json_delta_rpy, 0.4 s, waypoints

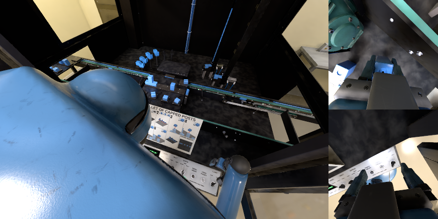R 407 -67 113, 8 3 -100, 26 -97 0, 94. L 141 772 82, 17 30 -94, 87 -49 0, 42. Base. Head 51 53. Camera 77 58 854, 38 47 -80, 77 -63 0

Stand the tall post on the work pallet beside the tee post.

{"left": {"position": {"x": 72.0, "y": -54.6, "z": 130.4}, "rotation": {"roll": -1.5, "pitch": 1.1, "yaw": -9.0}, "grip": 0.34}, "base": {"forward": 0.1, "left": 0.0, "turn_left": 0.0}}
